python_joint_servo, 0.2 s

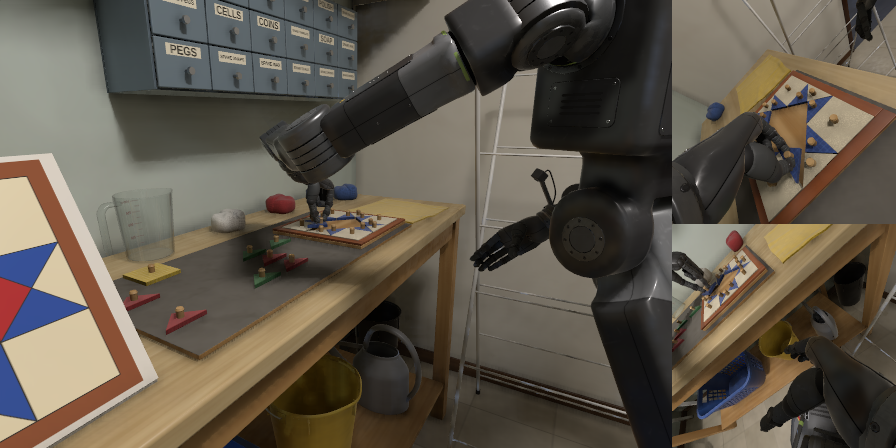R joints -16 26 -28 118 43 -45 57, 255 -8 -9, -21 87 -45, 91 0 -42, 96, tips 15 -12 123, 21 106 124, 4 106 125, -13 107 122, -28 104 102. L joints 48 42 -42 63 90 -73 -67, 532 304 56, 0 0 -100, -35 94 0, 1, tips 16 -35 124, 16 -58 126, 7 -44 69, -10 -41 61, -22 -40 55. Torso joints 397. Base. Camera -390 665 305, 88 -39 -26, -41 -91 -1
right.servo_j([-0.277, 0.446, -0.492, 2.051, 0.747, -0.791, 0.997])
right.gripper.move(0.096)
right.move_thumb(0.015, -0.012, 0.123)
right.move_index(0.021, 0.106, 0.124)
right.move_middle(0.004, 0.106, 0.125)
right.move_ring(-0.013, 0.107, 0.122)
right.move_little(-0.028, 0.104, 0.102)
left.servo_j([0.841, 0.735, -0.737, 1.102, 1.568, -1.279, -1.164])
left.gripper.move(0.001)
left.move_thumb(0.016, -0.035, 0.124)
left.move_index(0.016, -0.058, 0.126)
left.move_middle(0.007, -0.044, 0.069)
left.move_ring(-0.010, -0.041, 0.061)
left.move_little(-0.022, -0.040, 0.055)
torso.move(0.397)
base.move(0.000, 0.000, 0.000)

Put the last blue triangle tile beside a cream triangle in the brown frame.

left.servo_j([0.824, 0.739, -0.734, 1.111, 1.561, -1.256, -1.144])
left.gripper.move(0.000)
left.move_thumb(0.016, -0.041, 0.123)
left.move_index(0.016, -0.053, 0.124)
left.move_middle(0.006, -0.044, 0.069)
left.move_little(-0.021, -0.040, 0.055)
